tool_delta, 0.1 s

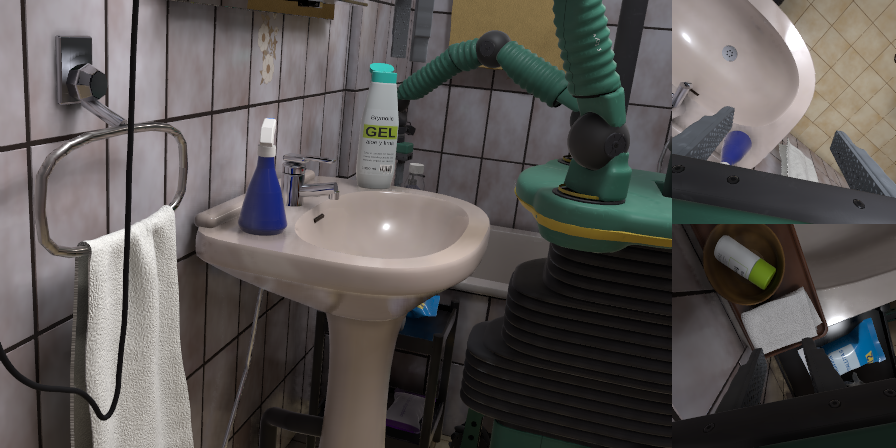R 190 439 1964, 1 100 -1, 88 -1 -47, 42. L 117 26 1122, 0 100 0, 16 0 -99, 110. Base. Camera 1157, 2 27 96, 100 -8 0

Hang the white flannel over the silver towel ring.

R493484547501500485500 L500500500 B500500500
